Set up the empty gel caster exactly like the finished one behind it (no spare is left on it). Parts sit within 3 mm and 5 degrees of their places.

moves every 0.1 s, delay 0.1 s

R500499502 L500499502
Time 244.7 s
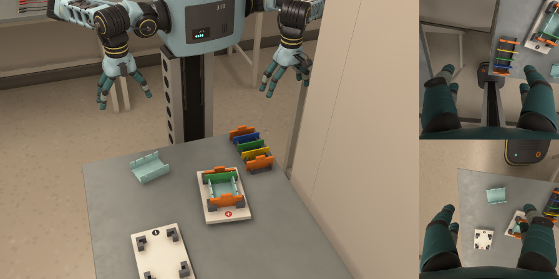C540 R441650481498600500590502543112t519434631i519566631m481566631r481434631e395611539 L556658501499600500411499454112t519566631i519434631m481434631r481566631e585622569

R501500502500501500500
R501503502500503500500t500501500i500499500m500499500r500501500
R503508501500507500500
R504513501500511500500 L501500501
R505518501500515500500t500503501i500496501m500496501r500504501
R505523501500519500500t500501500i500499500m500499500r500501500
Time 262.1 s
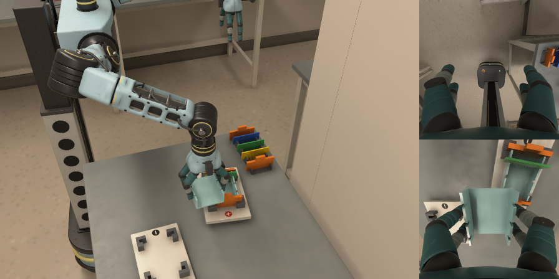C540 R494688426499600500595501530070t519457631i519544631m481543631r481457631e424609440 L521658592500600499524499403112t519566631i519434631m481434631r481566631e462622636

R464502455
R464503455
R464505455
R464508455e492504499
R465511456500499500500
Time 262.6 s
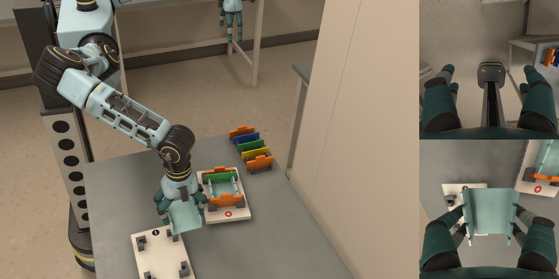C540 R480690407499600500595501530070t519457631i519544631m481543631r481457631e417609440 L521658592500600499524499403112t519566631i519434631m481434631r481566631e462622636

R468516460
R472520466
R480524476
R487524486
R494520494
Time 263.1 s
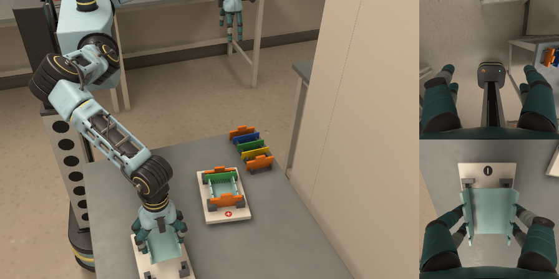C540 R470698395499600501595501531070t519457631i519544631m481543631r481457631e416613439 L521658592500600499524499403112t519566631i519434631m481434631r481566631e462622636

R497514498
hold
R499503501
hold
hold
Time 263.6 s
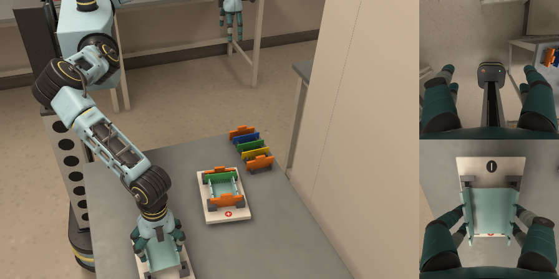C540 R469703393499600500595501531070t519457631i519544631m481543631r481457631e417616438 L521658592500600499524499403112t519566631i519434631m481434631r481566631e462622636

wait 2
R499500501
R500501501
R500502501
R500502501499501500500
R500503501
R500503501
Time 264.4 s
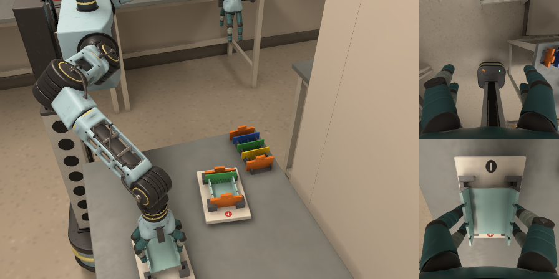C540 R469704393499600500595501530070t519457631i519544631m481543631r481457631e418616438 L521658592500600499524499403112t519566631i519434631m481434631r481566631e462622636

R500503501500500500500
R500503501
hold
R499501501
R499501500
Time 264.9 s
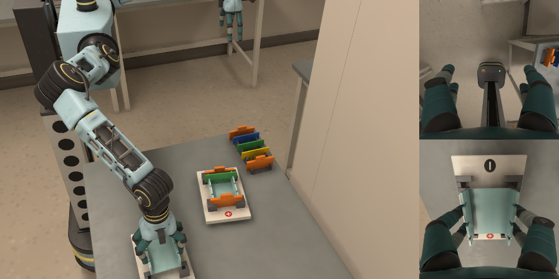C540 R470705394498600500595502530070t519457631i519544631m481543631r481457631e419617437 L521658592500600499524499403112t519566631i519434631m481434631r481566631e462622636

R499501501
R499501501
R499501501
R498501500
R498501500
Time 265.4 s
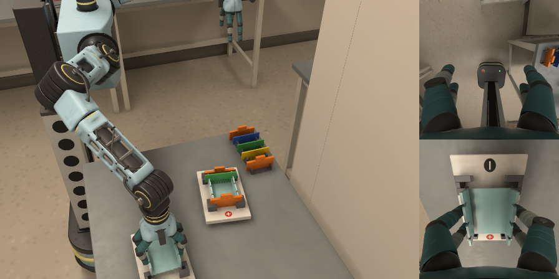C540 R470706394498600500595502530070t519457631i519544631m481543631r481457631e419618437 L521658592500600499524499403112t519566631i519434631m481434631r481566631e462622636

R498502500
R499503501
R499504501
R499504501
R499505501
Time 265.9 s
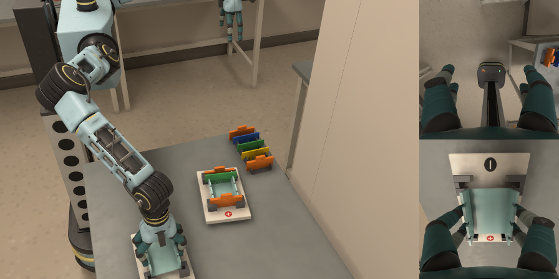C540 R470708393498600500595502530070t519457631i519544631m481543631r481457631e419618437 L521658592500600499524499403112t519566631i519434631m481434631r481566631e462622636

R499505501
R499505501
R499504501
R499504501
R499503501
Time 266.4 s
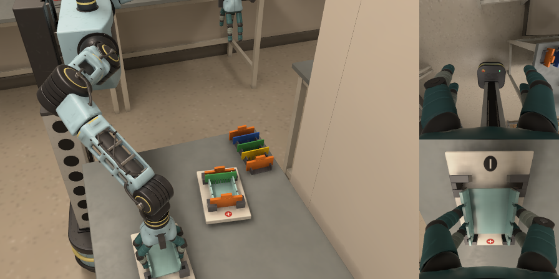C540 R470710393498600500595502530070t519457631i519544631m481543631r481457631e420619436 L521658592500600499524499403112t519566631i519434631m481434631r481566631e462622636

R499502501
R499502501
hold
R499499501
hold
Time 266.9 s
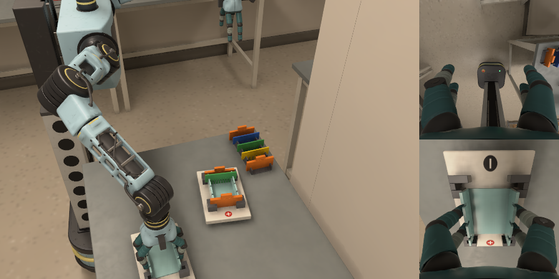C540 R470711393499600500595501530070t519457631i519543631m481543631r481457631e420620436 L521658592500600499524499403112t519566631i519434631m481434631r481566631e462622636

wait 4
Rt500508500i500487500m500488500r500512500
Rt500502500i500497500m500497500r500503500
Rt500498500i500502500m500502500r500498500
Rt500496500i500503500m500503500r500496500
Rt500493500i500506500m500506500r500494500
Rt500490500i500510500m500510500r500490500
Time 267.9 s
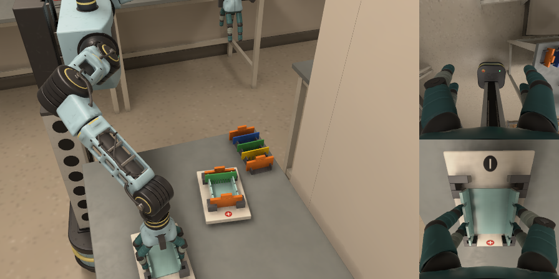C540 R470711394498600500595502530078t519453631i519547631m481547631r481453631e420620436 L521658592500600499524499403112t519566631i519434631m481434631r481566631e462622636

Rt500493500i500507500m500508500r500492500
Rm500504500r500495500
hold
R499497501
R499494501
R499490501
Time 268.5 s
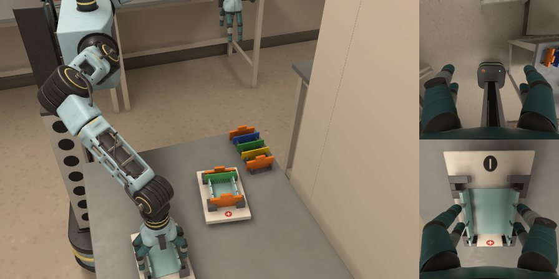C540 R470711394498600500595502530091t519446631i519554631m481554631r481446632e420620436 L521658592500600499524499403112t519566631i519434631m481434631r481566631e462622636

R499485501
R499481500
R499479500
R498480500
R498482501
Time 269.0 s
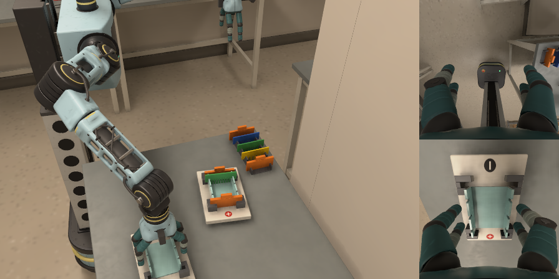C540 R470704393498600500595502530091t519446631i519554631m481554631r481446632e418616438 L521658592500600499524499403112t519566631i519434631m481434631r481566631e462622636

R499486501
R499490501
hold
hold
hold
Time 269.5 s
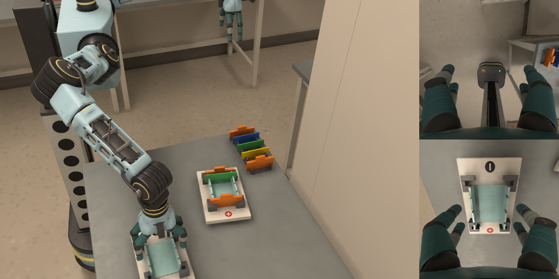C540 R470700393498600500595502530091t519446631i519554631m481554631r481446632e417615438 L521658592500600499524499403112t519566631i519434631m481434631r481566631e462622636

R501497503500499500500t500501500r500501500
R504495506500497500500t500503500i500496500m500496500r500504500
R509491512500494500500i500498500m500497500r500503500
R514487518500490500500t500504501i500494501m500495501r500505501
R520482526500486500500t500504500i500497500m500497500r500503500
R526479533500483500500i500497499m500497499r500503499
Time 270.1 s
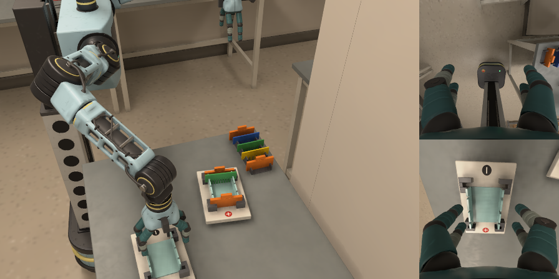C540 R473697397498600500593502538084t519450632i519550632m481550632r481450632e417614439 L521658592500600499524499403112t519566631i519434631m481434631r481566631e462622636

R531482539500480500500t500503499i500498499m500498499r500502499
R534488543500477500500t500504499i500497499m500497499r500503499
R535494546501475500500t500505500i500495500m500495500r500505500
R535497547501475499500t500505500i500495500m500495500r500505500
R534499547501475499500t500506500i500494500m500494500r500505500
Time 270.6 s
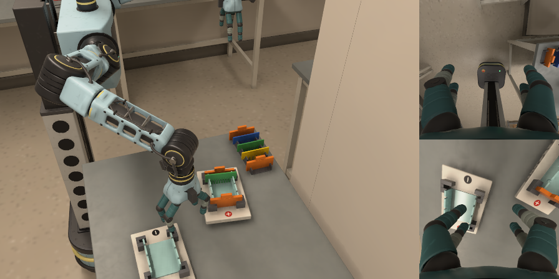C540 R485692411498600499579502561074t519455631i519546631m481546631r481454631e419613439 L521658592500600499524499403112t519566631i519434631m481434631r481566631e462622636

R533499547500475499500t500505500i500495500m500495500r500505500
R532499547500475499500t500505500i500495500m500495500r500505500
R532499547500475499500t500505500i500495500m500495500r500510500
R532499547501475500500t500505500i500495500m500495500r500505500
R532500548501475500500t500505500i500495500m500495500r500505500
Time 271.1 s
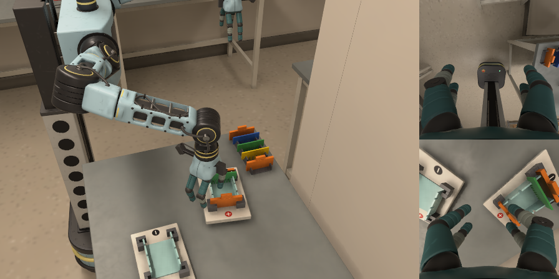C540 R501691432499600498550502587058t519464631i519538631m481538631r481463631e429621436 L521658592500600499524499403112t519566631i519434631m481434631r481566631e462622636

R532500548501476500500t500505500i500495500m500495500r500505500
R533499547500476499500t500505500i500490500m500490500r500505500
R534499547500475499500t500505500i500495500m500495500r500505500
R534499547500475499500t500505500i500495500m500495500r500505500
R535499547500475499500t500505500i500495500m500495500r500505500
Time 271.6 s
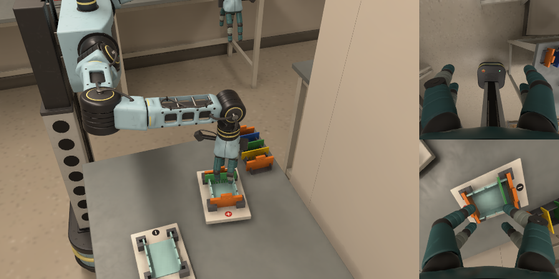C540 R516692451499600498516502599042t519471631i519529631m481530631r481470631e443640437 L521658592500600499524499403112t519566631i519434631m481434631r481566631e462622636

R536500546500476499500t500505500i500495500m500495500r500505500
R538501548500478499500t500505500i500495500m500495500r500505500
R540504549500481499500t500505500i500495500m500495500r500505500
R540509547499484499500i500495500m500495500r500505500
R537514542499486499500i500496499m500496499r500504499
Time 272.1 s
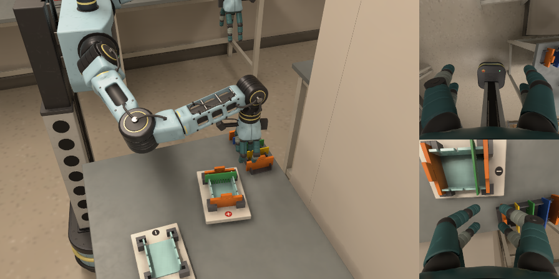C540 R532693469499600499485501599028t519479631i519523631m481523631r481477631e463658450 L521658592500600499524499403112t519566631i519434631m481434631r481566631e462622636

R528520531499488499500t500506498i500490497m500490497r500510497
R518523520499491499500t500502499i500497499m500497499r500504499
R509520510500494499500t500506499i500492498m500492498r500509498
R503516505t500498502i500503502m500503502r500498502
R500509502
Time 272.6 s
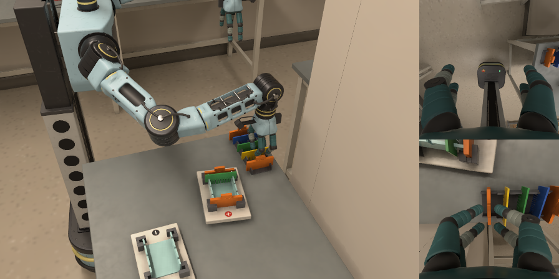C540 R542701479500600499471501596014t519485630i519515629m481515629r481485629e470662459 L521658592500600499524499403112t519566631i519434631m481434631r481566631e462622636

Rt500496501
hold
Ri500501500
Rr500499500
hold
Rt500501500i500499500m500499500r500501500
R498501501r500501500
R499503500t500503499i500496499m500496499r500504499
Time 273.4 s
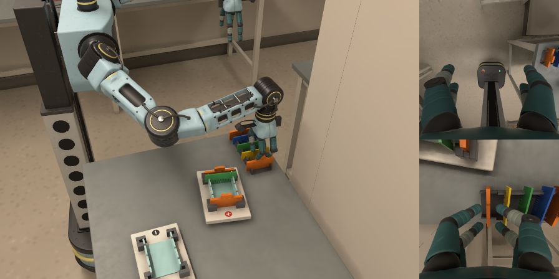C540 R542702479500600499470501595022t519481631i519519631m481519631r481481631e470663458 L521658592500600499524499403112t519566631i519434631m481434631r481566631e462622636

R499505499500501500500t500506498i500491497m500490497r500510497
R499507499t500502499i500497499m500497499r500503499
R499509500t500504499i500494498m500494498r500506498
R499511500t500498501i500503501m500504501r500496501
R499511500
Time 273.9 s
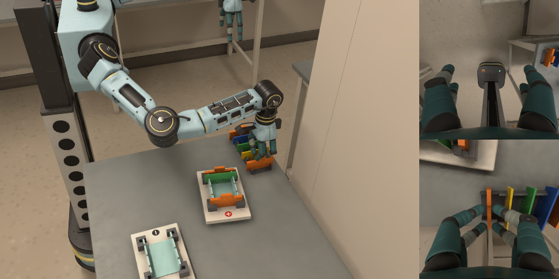C540 R542705479500600499471501596010t519486630i519512629m481512629r481488630e469664459 L521658592500600499524499403112t519566631i519434631m481434631r481566631e462622636

R499511500i500504502
R499511500m500502501
R499511501
R498510501
R498508501
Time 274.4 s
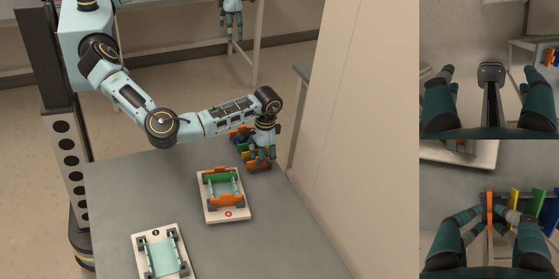C540 R542711479500600499471501596017t519484631i519516631m481516631r481484631e469665459 L521658592500600499524499403112t519566631i519434631m481434631r481566631e462622636

R498506501
hold
hold
hold
Rt500504500i500495500m500495500r500504500
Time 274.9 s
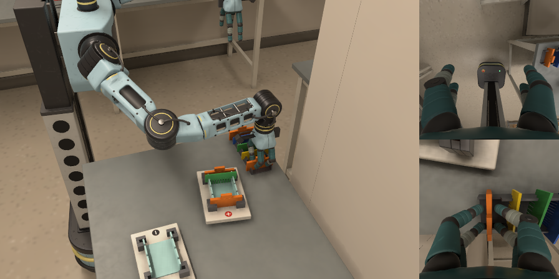C540 R542713479500600499471501596017t519484631i519516631m481516631r481484631e469666459 L521658592500600499524499403112t519566631i519434631m481434631r481566631e462622636

hold
R499499500t500504500i500495500m500495500
Rt500504500i500495500m500495500r500504500
Rt500504500i500495500m500495500r500504500
Rt500504500i500495500m500498500
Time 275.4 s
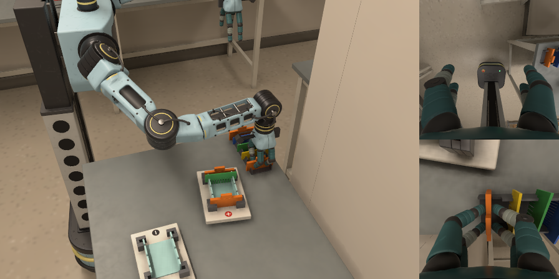C540 R542713479500600499471501596006t519489631i519511632m481511631r481489631e469666459 L521658592500600499524499403112t519566631i519434631m481434631r481566631e462622636

Rt500502499i500495498m500496498r500503499
Rt500506497i500488494m500488494r500510495
Rt500511494i500481489m500481490r500517491
Rt500512494i500481490m500481490r500518491
Rm500482491
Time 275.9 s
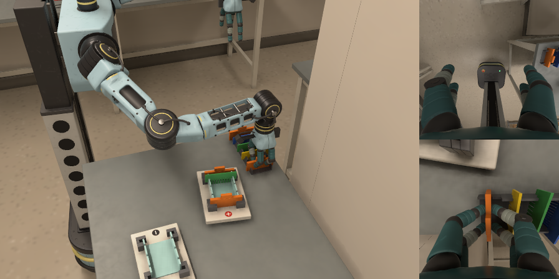C540 R542713479500600499471501596003t519490630i519509631m481509631r481490630e469666459 L521658592500600499524499403112t519566631i519434631m481434631r481566631e462622636

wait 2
R499497501
R499496501
R498493501
R498490501
R499487500
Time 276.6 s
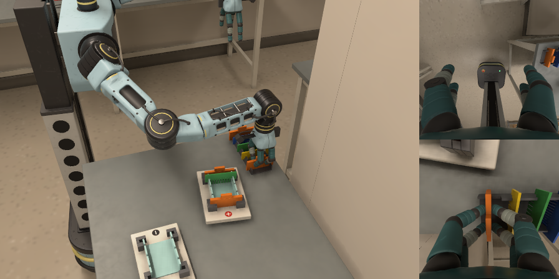C540 R542712479500600499471501596002t519490630i519509631m481509630r481490630e469665459 L521658592500600499524499403112t519566631i519434631m481434631r481566631e462622636

R499486500
R499486501
R498485501
R499479501
R498471500
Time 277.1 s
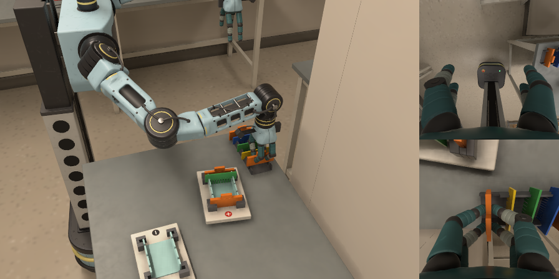C540 R542706479500600499471501596002t519490630i519509631m481509630r481490630e469663458 L521658592500600499524499403112t519566631i519434631m481434631r481566631e462622636

R495463495
R489458488499500500500
R482460477
R475468467
R470479459
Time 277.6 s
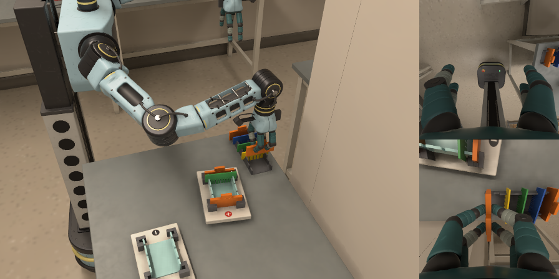C540 R539692474501600498471502596002t519490630i519509631m481509630r481490630e466658453 L521658592500600499524499403112t519566631i519434631m481434631r481566631e462622636

R467488455
R466494454
R466497454
R466498454
R466498453
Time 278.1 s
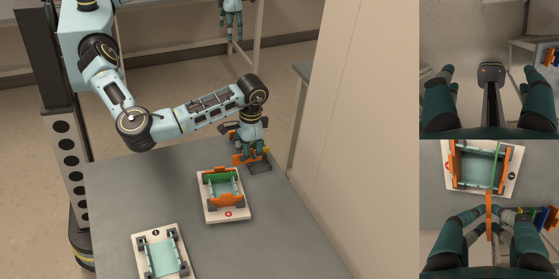C540 R527688458501600498471502596002t519490630i519509631m481509630r481490630e454652442 L521658592500600499524499403112t519566631i519434631m481434631r481566631e462622636

R466498453
R466497452e464446490
R466497452
R466496452500500500500
R466497452
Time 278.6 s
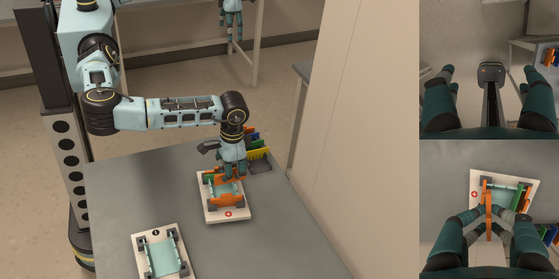C540 R513688436500600498471502596002t519490630i519509631m481509630r481490630e435627436 L521658592500600499524499403112t519566631i519434631m481434631r481566631e462622636

R466498451
R466499451
R467499452
R467498452
R466498453
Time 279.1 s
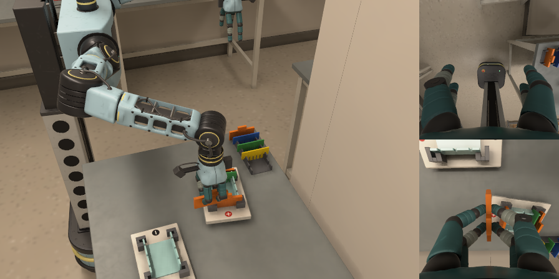C540 R499688416501600499471502596002t519490630i519509631m481509630r481490630e426619437 L521658592500600499524499403112t519566631i519434631m481434631r481566631e462622636

R466498453
R466499452
R467500453
R467503453
R467507454
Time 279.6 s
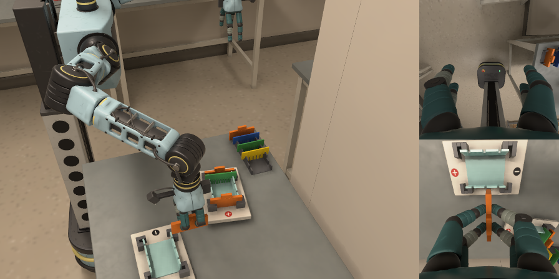C540 R486688396501600499471501596002t519490630i519509631m481509630r481490630e422619437 L521658592500600499524499403112t519566631i519434631m481434631r481566631e462622636

R467511455
R473516464
R481519475
R489518486
R495514494
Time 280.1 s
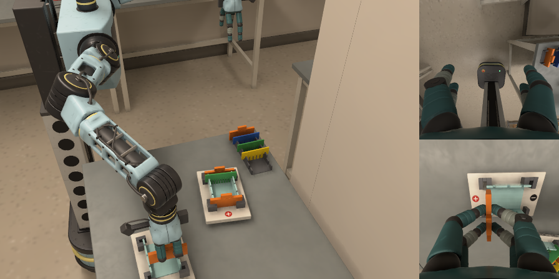C540 R475694380501600499471501596002t519490630i519509631m481509630r481490630e423624435 L521658592500600499524499403112t519566631i519434631m481434631r481566631e462622636

R497509499
R498504501
hold
hold
hold
R499500501
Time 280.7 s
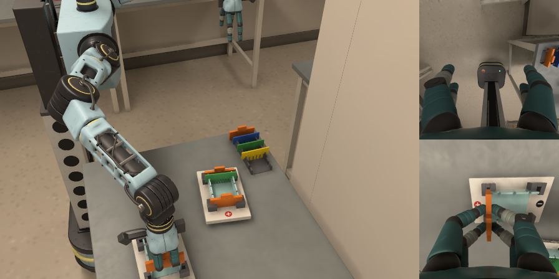C540 R474697379500600498471502596002t519490630i519509631m481509630r481490630e424625435 L521658592500600499524499403112t519566631i519434631m481434631r481566631e462622636

R499501500500499500500
R499502500
R499503500
R499503500
R499503501
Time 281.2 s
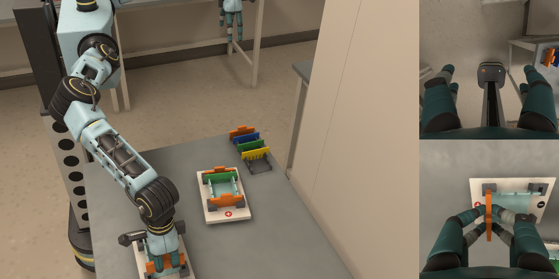C540 R474698379500600498470502595002t519490630i519509631m481509630r481490630e424625435 L521658592500600499524499403112t519566631i519434631m481434631r481566631e462622636

R498503501
R498504501
R498504501
R499503501
R499502501
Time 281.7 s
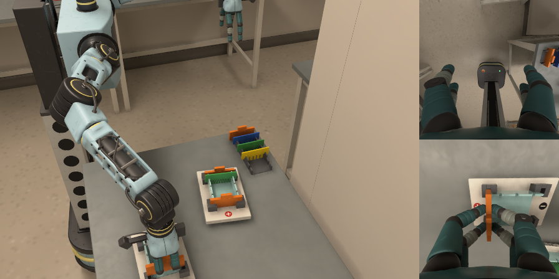C540 R474700379500600498470502595002t519490630i519509631m481509630r481490630e425626435 L521658592500600499524499403112t519566631i519434631m481434631r481566631e462622636

R499502501
R499502501
hold
R498500502
hold
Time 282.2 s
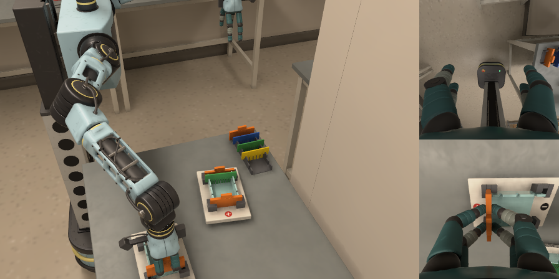C540 R474701379500600498470502595002t519490630i519509631m481509630r481490630e425626435 L521658592500600499524499403112t519566631i519434631m481434631r481566631e462622636

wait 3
R499499501
hold
R499500501t500510496i500481490m500483492r500518491
hold
R499501501
R499501501
R499501501
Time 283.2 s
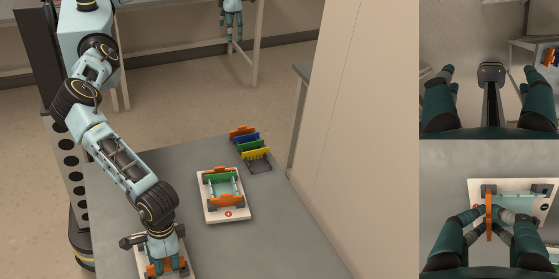C540 R474702379500600498470502595002t519490630i519509631m481509631r481490630e425626435 L521658592500600499524499403112t519566631i519434631m481434631r481566631e462622636

R499501501
R499501501
R499501501
R499501501
R499502501
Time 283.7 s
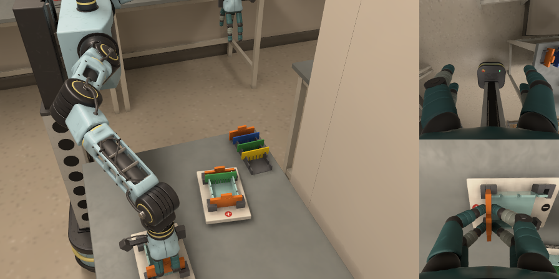C540 R474703379500600498470502595002t519490630i519509631m481509631r481490630e425627435 L521658592500600499524499403112t519566631i519434631m481434631r481566631e462622636

R499502501
R499503501
R499504501
R499505501
R499504501
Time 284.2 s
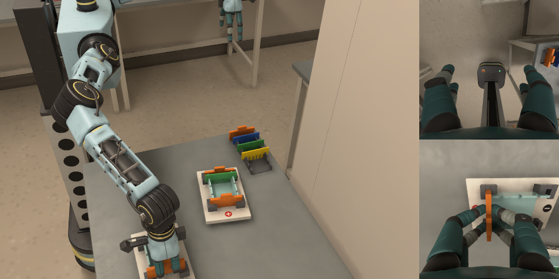C540 R474704379500600498470502595002t519490630i519509631m481509631r481490630e426628435 L521658592500600499524499403112t519566631i519434631m481434631r481566631e462622636

R498504501
R498504501
R499504501
R499503501
R499503501
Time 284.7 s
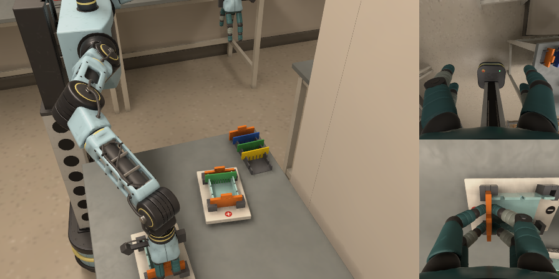C540 R474707379500600498470502595002t519490630i519509631m481509631r481490630e426628434 L521658592500600499524499403112t519566631i519434631m481434631r481566631e462622636

hold
R499502501
hold
R499501501
R499501501
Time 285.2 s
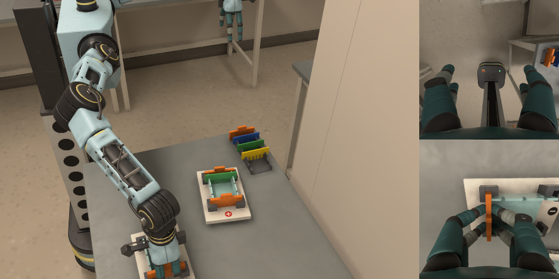C540 R474708379500600498470502595002t519490630i519509631m481509631r481490630e426629434 L521658592500600499524499403112t519566631i519434631m481434631r481566631e462622636

R499501501
R498501501
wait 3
Rt500505498i500490496m500491497r500510496
Rt500499500i500499500m500499500r500499500
Rt500498500i500502500m500502500r500498500
Rt500496500i500504500m500504500r500496500
Rt500494500i500508500m500508500r500494500
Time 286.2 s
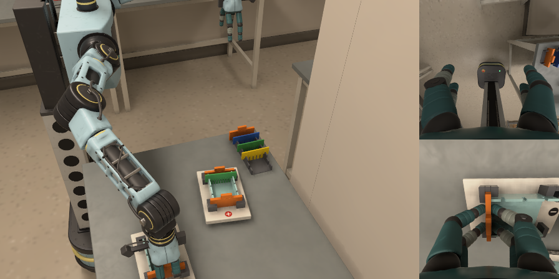C540 R474708379500600498470502595006t519488631i519510631m481510631r481488631e427629434 L521658592500600499524499403112t519566631i519434631m481434631r481566631e462622636

R499500501t500494500i500508500m500508500r500494500
Rt500497500i500505500m500505500r500496500
hold
R499498501
R499496501
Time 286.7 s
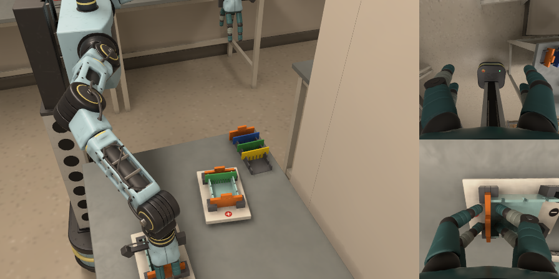C540 R474709379500600498470502595019t519482631i519518631m481518631r481482631e427629434 L521658592500600499524499403112t519566631i519434631m481434631r481566631e462622636

R499493501
R499489501
R499485501
R499482501
R498481501
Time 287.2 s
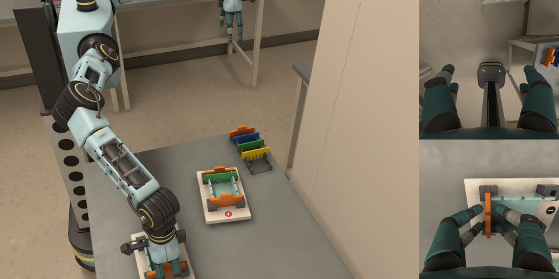C540 R474705379500600498470502595019t519482631i519518631m481518631r481482631e425627435 L521658592500600499524499403112t519566631i519434631m481434631r481566631e462622636

R498482501
R499485501
R499488501
hold
hold
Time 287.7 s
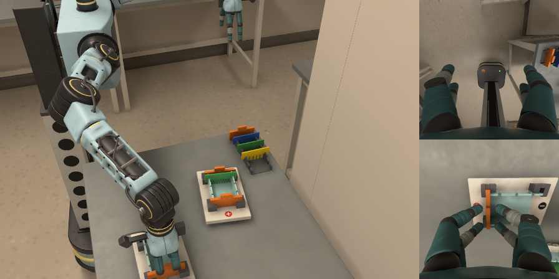C540 R474699380500600498470502595019t519482631i519518631m481518631r481482631e424626435 L521658592500600499524499403112t519566631i519434631m481434631r481566631e462622636

R499498501
hold
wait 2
R500498504
R502496508
R505492515
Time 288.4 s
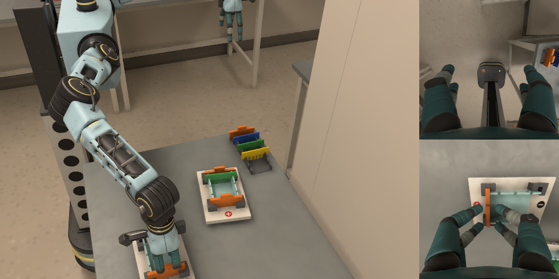C540 R475698380500600498470502595019t519482631i519518631m481518631r481482631e424625435 L521658592500600499524499403112t519566631i519434631m481434631r481566631e462622636

R508489523e495487503
R513486533
R516486543
R520488551
R523492557
